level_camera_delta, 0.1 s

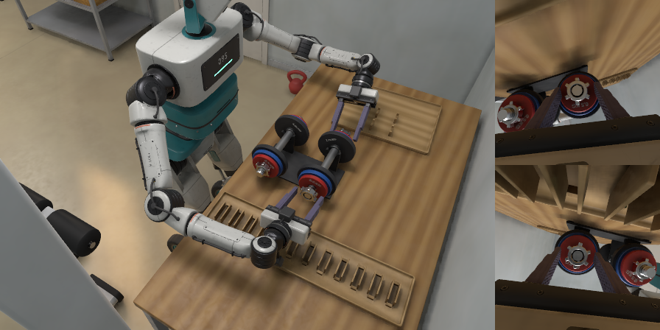R 160 901 649, 51 26 82, -86 9 51, 70. L 307 901 901, -36 52 -78, 84 -18 -51, 70. Base. Camera 988, -1 76 65, 100 1 0

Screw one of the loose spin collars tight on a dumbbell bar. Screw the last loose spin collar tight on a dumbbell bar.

R500500500492500485500 L500499499509500514500 B500500500
